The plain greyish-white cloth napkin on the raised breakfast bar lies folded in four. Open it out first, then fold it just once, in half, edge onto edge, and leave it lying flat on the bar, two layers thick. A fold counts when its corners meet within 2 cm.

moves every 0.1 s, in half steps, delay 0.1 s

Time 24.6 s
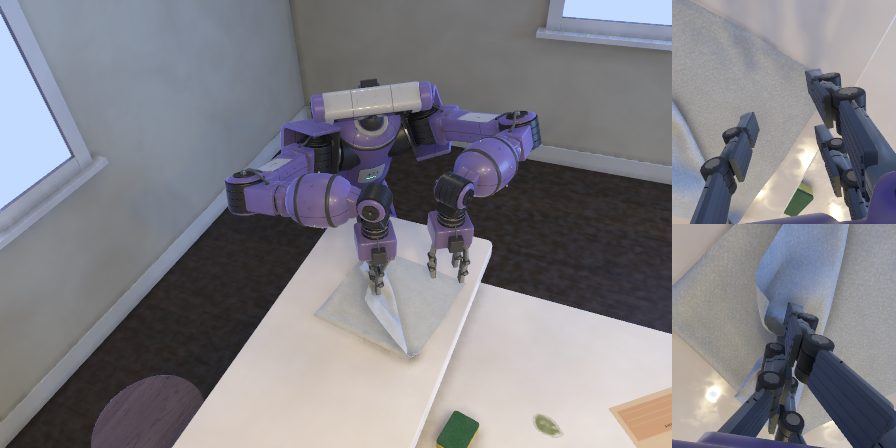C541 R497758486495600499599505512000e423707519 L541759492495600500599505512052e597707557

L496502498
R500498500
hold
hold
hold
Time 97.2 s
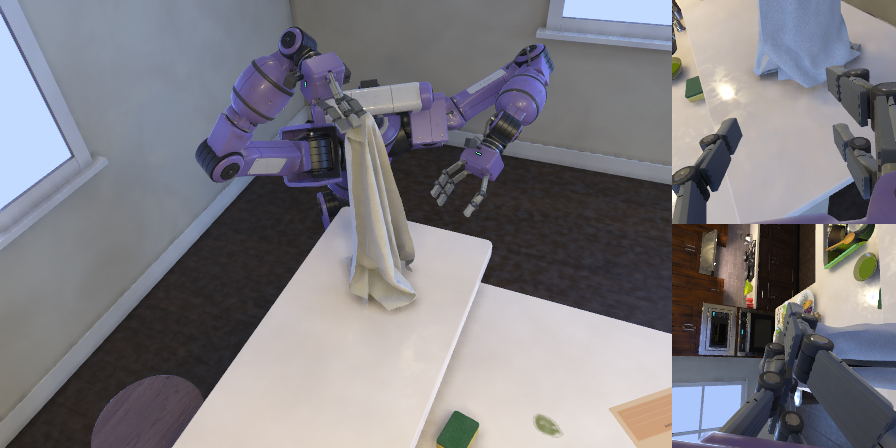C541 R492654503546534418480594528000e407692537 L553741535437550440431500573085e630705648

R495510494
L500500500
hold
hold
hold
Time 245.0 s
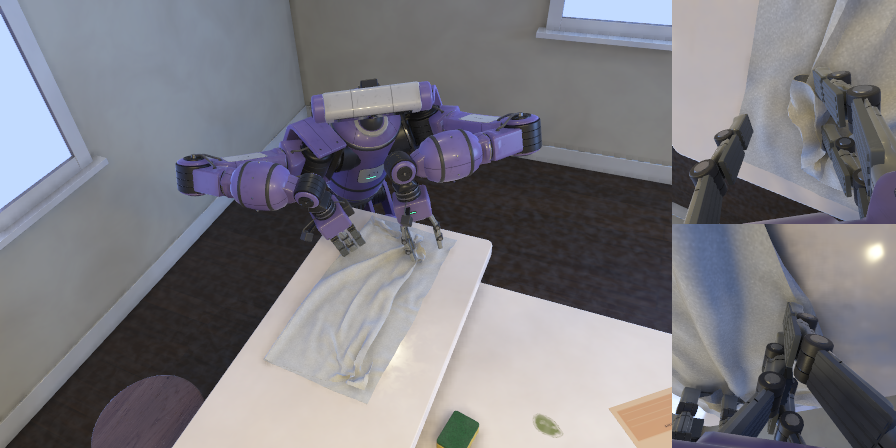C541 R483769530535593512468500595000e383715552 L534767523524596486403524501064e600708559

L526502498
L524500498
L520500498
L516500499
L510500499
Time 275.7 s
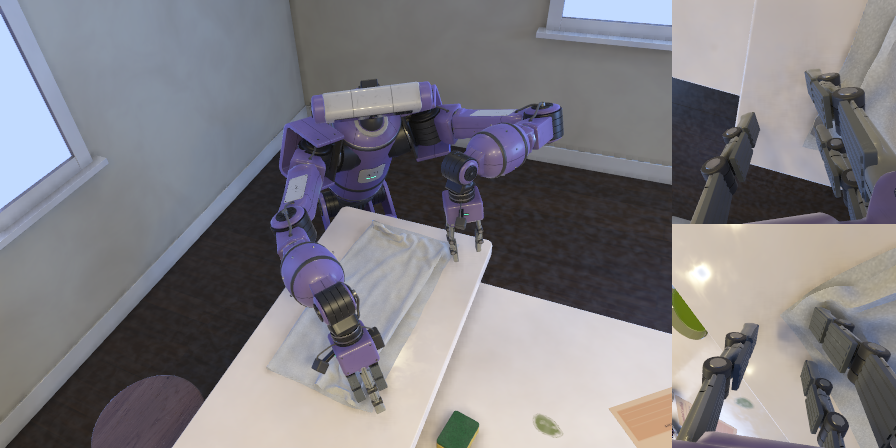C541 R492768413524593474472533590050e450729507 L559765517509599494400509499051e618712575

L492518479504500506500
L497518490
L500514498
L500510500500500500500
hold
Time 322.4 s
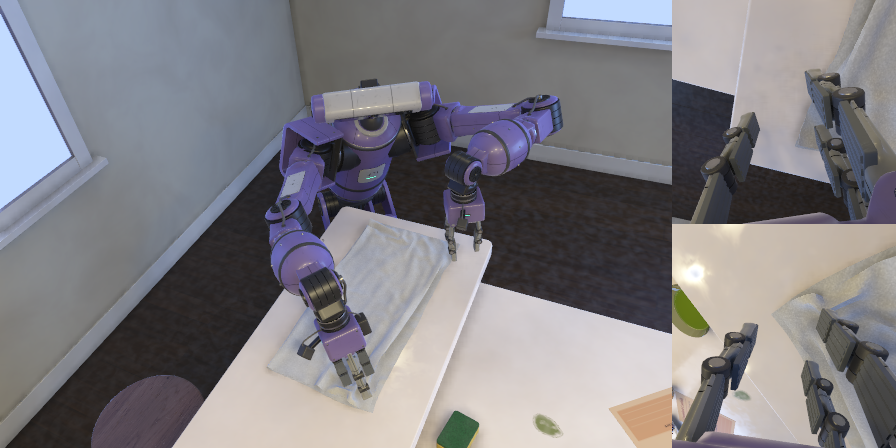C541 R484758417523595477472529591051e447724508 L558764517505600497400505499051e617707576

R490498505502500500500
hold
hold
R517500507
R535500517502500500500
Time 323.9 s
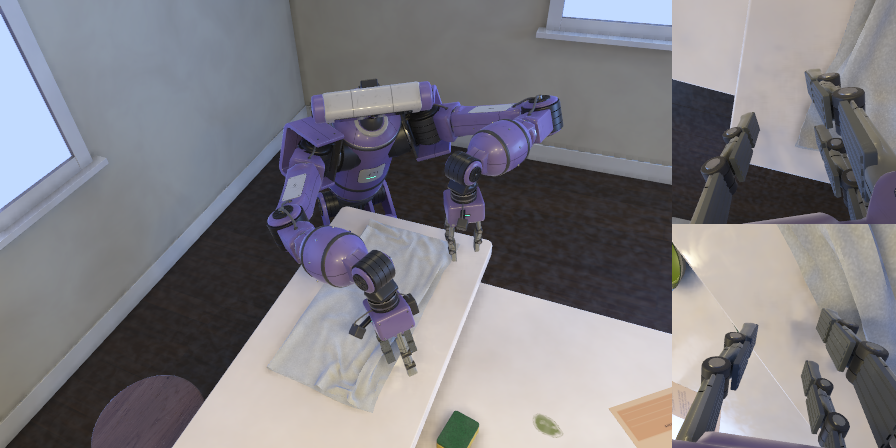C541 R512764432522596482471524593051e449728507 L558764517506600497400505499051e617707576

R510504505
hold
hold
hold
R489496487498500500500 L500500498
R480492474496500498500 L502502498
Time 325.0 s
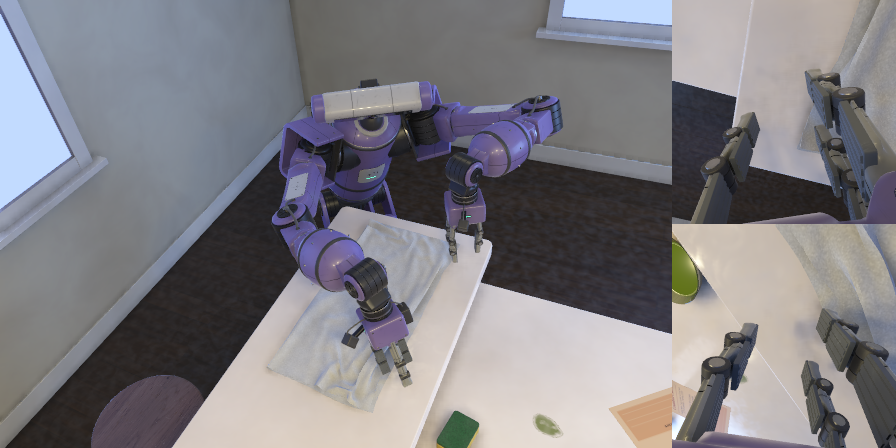C541 R506762423523595478471528592051e452726507 L559764517505600497400505499051e617707576

R467500455492502497500 L502506498
R473502462492500499500 L502506498
R478502470494500500500 L502506498
R486502479496502500500
R491504485 L500504500
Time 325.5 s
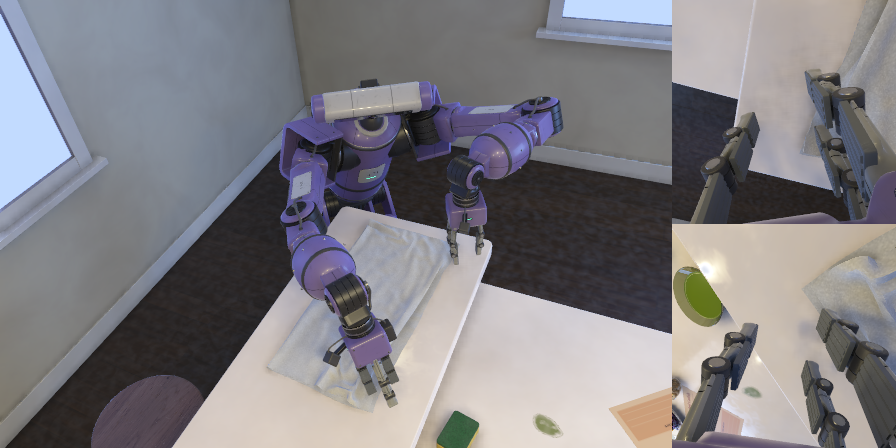C541 R498762412525593472472534590051e458725507 L559766516506600497400505499051e617708576

R495512492498500500500 L500508500
R498520498 L500512500
R498522500 L500512500
R498516500 L500512500
R500514500 L502510500
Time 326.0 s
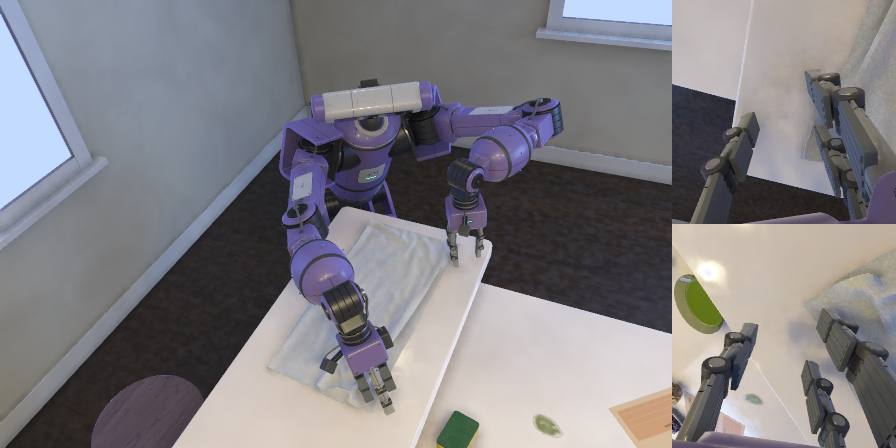C541 R497766410525592471473535589051e457727507 L559768516506600497400505499051e617709576

R502510500 L500508500
R502508500 L500506500
R500510498 L500506500
L502504502
L504502504
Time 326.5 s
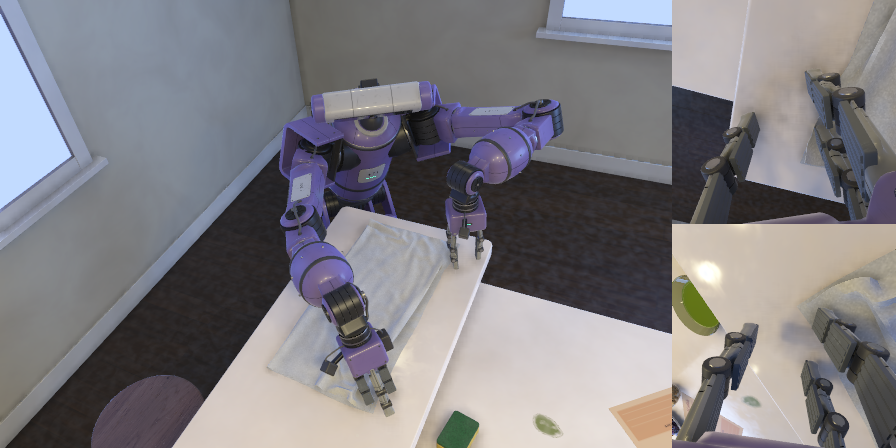C541 R497768410525592471473535589050e456728507 L559770516506600497400505499051e618710576

L504502506
L505502506
L505502506
L505502506
L505502508
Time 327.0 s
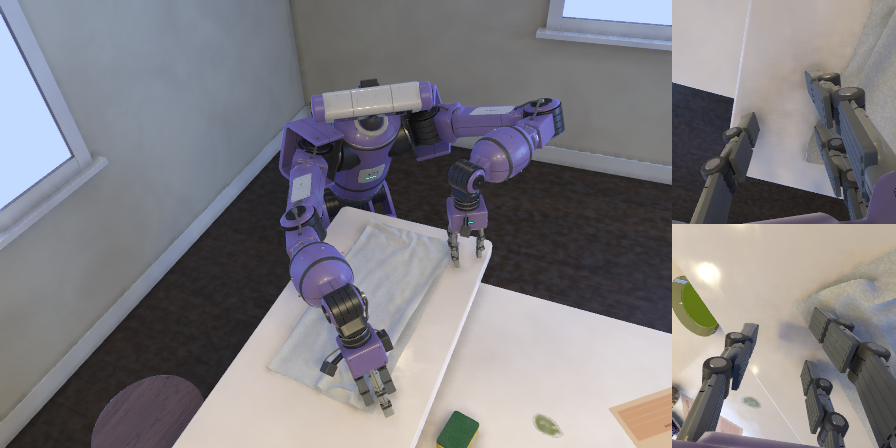C541 R497768410525592471473535590050e456728507 L560770518505600497400505499051e619710577

L505502508
L505502506500500500500
L505502506
hold
hold
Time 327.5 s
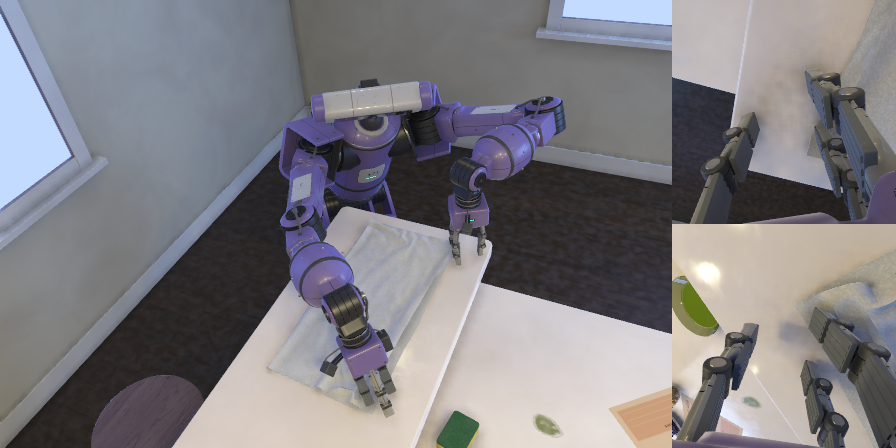C541 R497768410525592471473535590050e456728507 L562770520505600497400505499051e620710579

hold
L502502502
L504502504
L504502504
L504502504
L504502506
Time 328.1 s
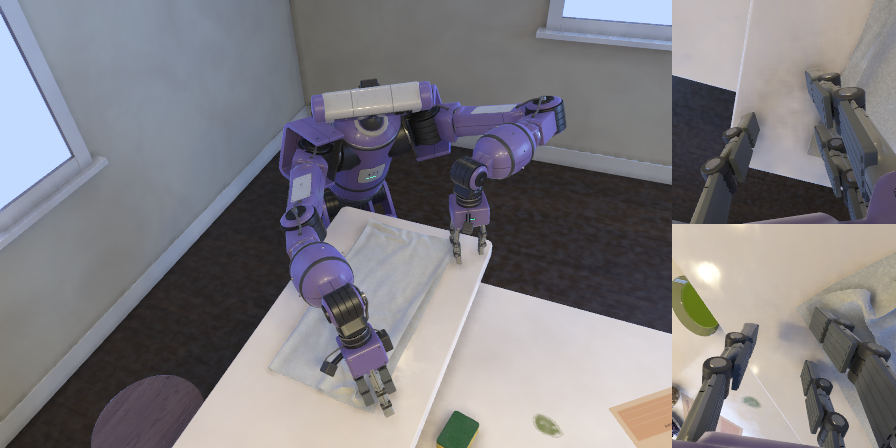C541 R497768410525592471473535590050e456728507 L562770521505600497400505499051e621710580

L504502506
L504502504
L506502504
hold
hold
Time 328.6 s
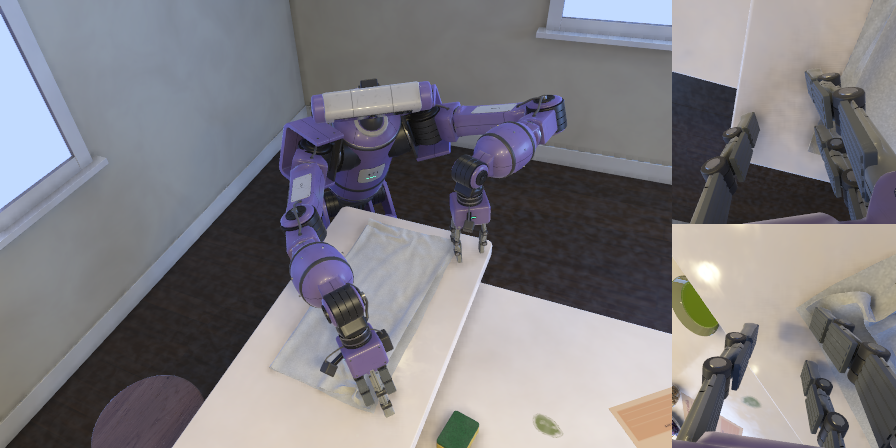C541 R497768410525592471473535590050e456728507 L563770522505600497400505499051e622710582

hold
L500502498
L498502496
L498500496
L498494496
L497478490
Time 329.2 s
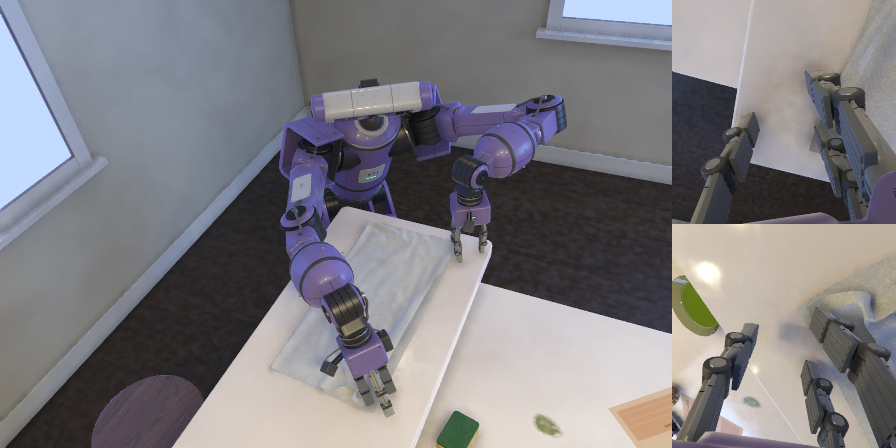C541 R497768410525592471473535590050e456728507 L563770522505600497400505499051e621710581

R500504498 L493462481500496500500
L490454473500490500500
L489454467500486500500
L489462461500478498500e470476474
L487470457500470500500
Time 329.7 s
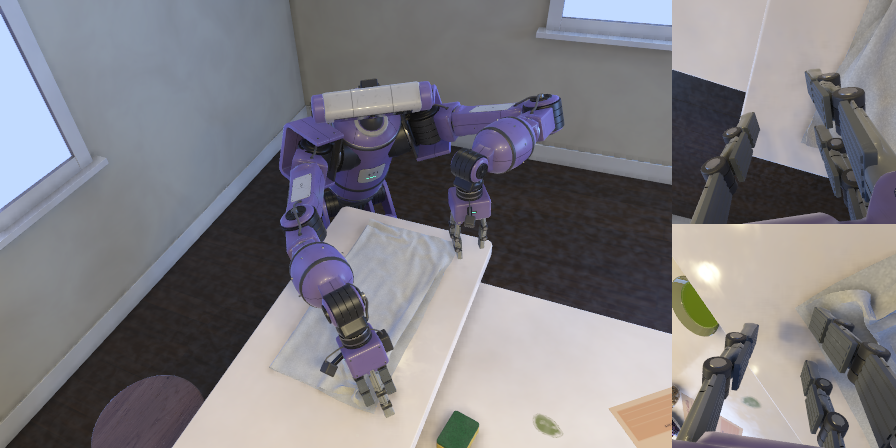C541 R497768410525592471473535589050e456728507 L561761517505600497400505493051e617707577

L485476457498466500500
L487480457498464500500
L487480457500464498500
L485478457500464498500
L485480457498464500500
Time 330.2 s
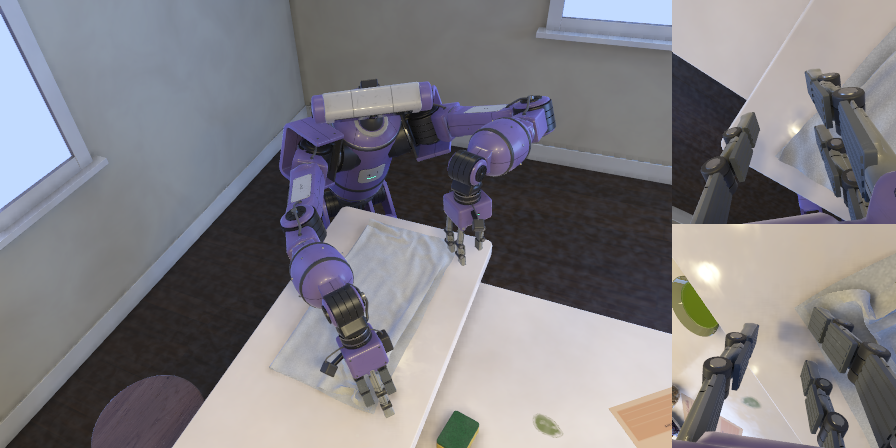C541 R497768410525592471473535589050e456729506 L557754505506600499408505462051e608703569

L487480457498466500500
L489482461500468500500
L489486467500474500500
L492490475498482500500
L495494486498488500500
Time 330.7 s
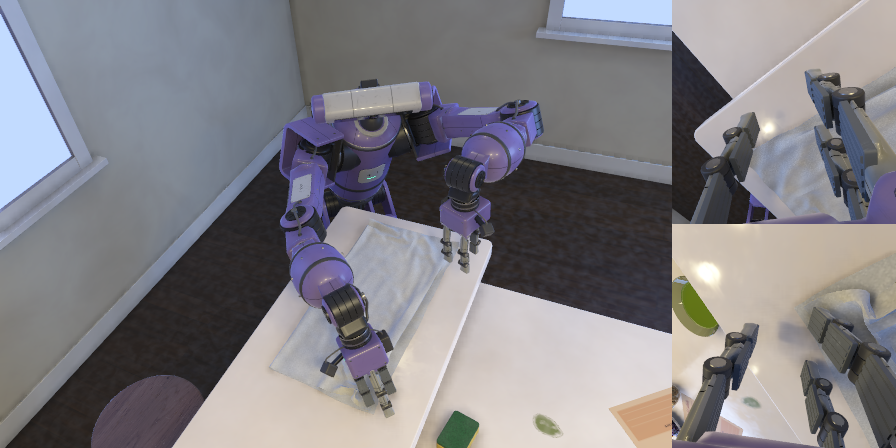C541 R497768410525592471473535589050e456729506 L554748494506600502424506435051e598701561

L498496494
hold
hold
hold
L491504493500508500509
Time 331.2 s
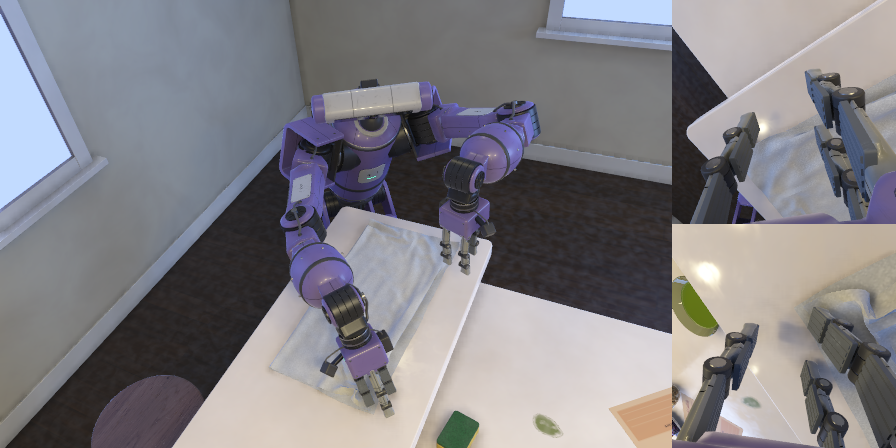C541 R497768410525592471473535590050e456729506 L553747493506600501427505431051e597700560

L481506488500516502500
L471508488500524502500
L467510485500530502500
L463510483500532504500
L459512481500534504500
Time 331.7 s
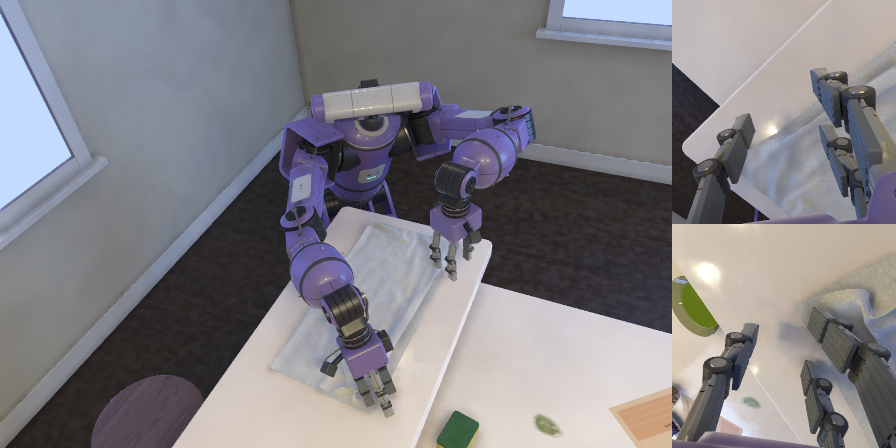C541 R497768410525592471473535590050e456729506 L547749490504600500415504447060e593702557

L459512481500536504500
L457512481500538504500
L459510481500536504500
L459510481500536504500e471508482
L459510481500536504500e469504483
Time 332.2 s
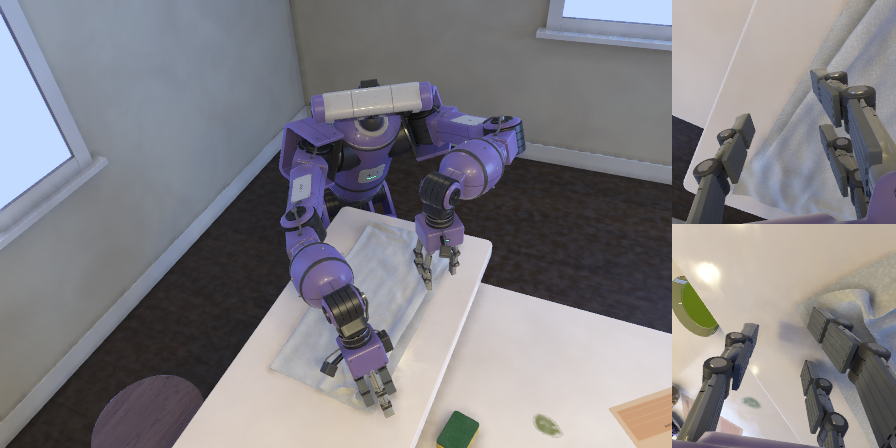C541 R497768410525592471473535590050e456729506 L535752485501600500402500479060e586705551

L459512481500536504500
L463516483500536504500
L465518483500536504500
L469522481500536502500
L471526482500536502500
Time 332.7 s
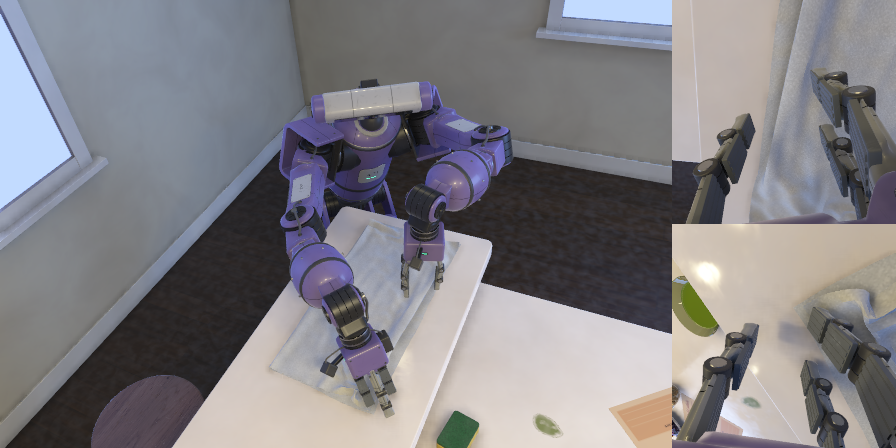C541 R497768410525592471473535590050e456729506 L525756480497600501401497514060e577708546

L475528484500536500500
L479528484500534500500
L483524487500528500500
L487520489498522500500
L491514493498516500500
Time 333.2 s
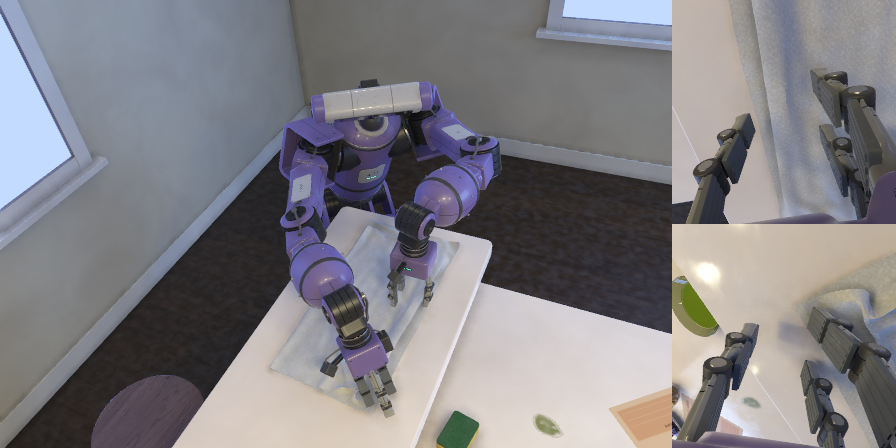C541 R497768410525592471473535590050e456729507 L519763476497600502411497545060e569714542

L494512496500510500500
L496516498
L498524498
L500524500
L500518500
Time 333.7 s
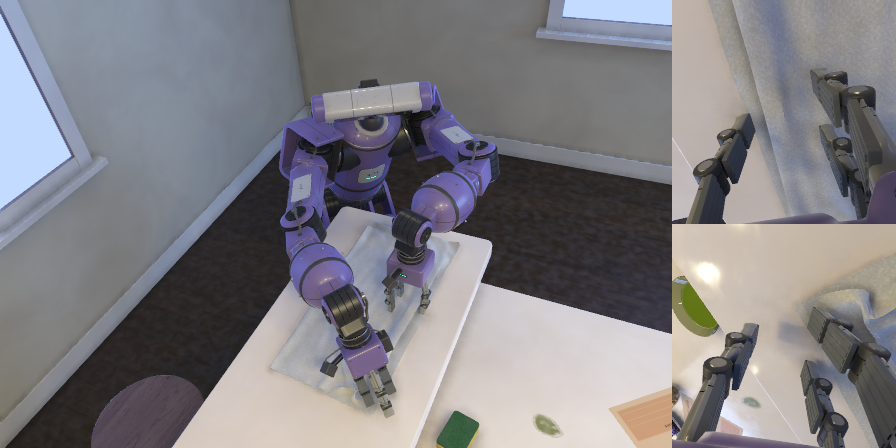C541 R497768410525592471473535590050e456729507 L518768475497600502413497549060e569716541

L500512500
L500510500
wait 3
L500500498500500500460
L500500498500500500460
L500500500500500500460
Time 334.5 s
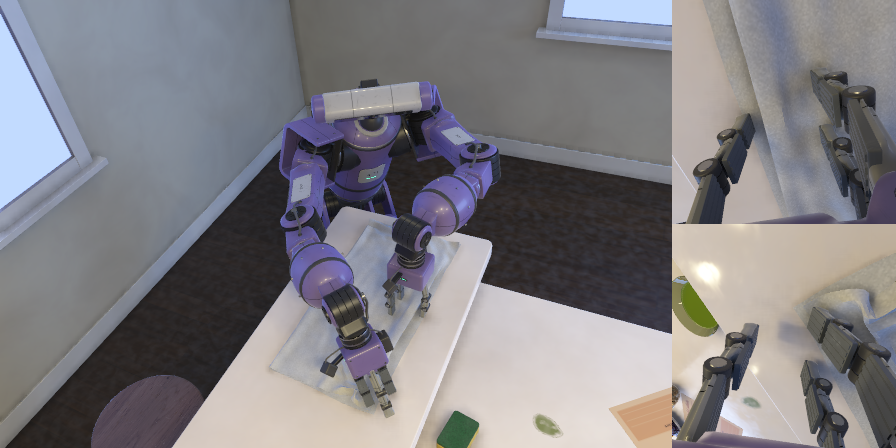C541 R497768410525592471473535590050e456729506 L518770475497600502413497549060e570717541

hold
L500500500500500500460
L500500498500500500462
hold
hold
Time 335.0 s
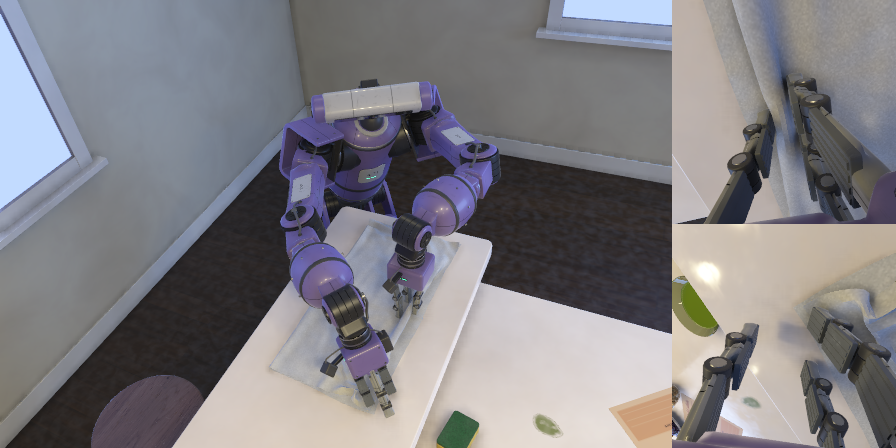C541 R497768410525592471473535590050e456729506 L518770475497600502413497549016e570717541

hold
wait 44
L500502500
hold
hold
hold
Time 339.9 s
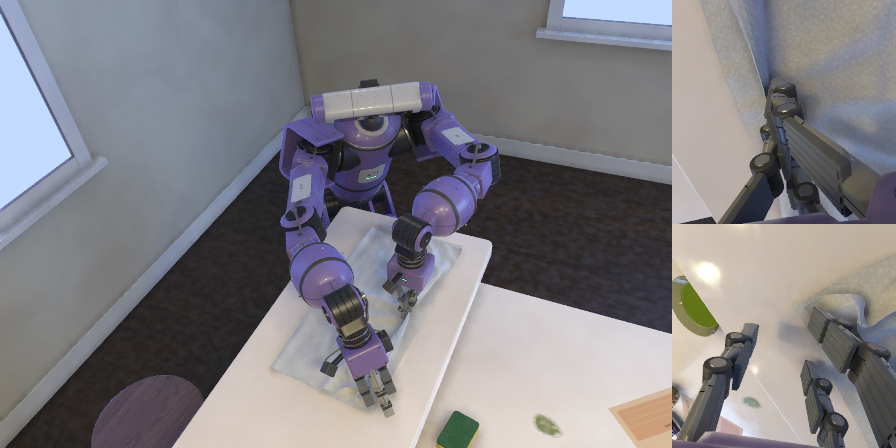C541 R497768410525592471473535590050e456729507 L518770475497600502413497549000e570717541

L500502500
hold
L500504500
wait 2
L500498500
L500494500498500496500
L500488500495500492500
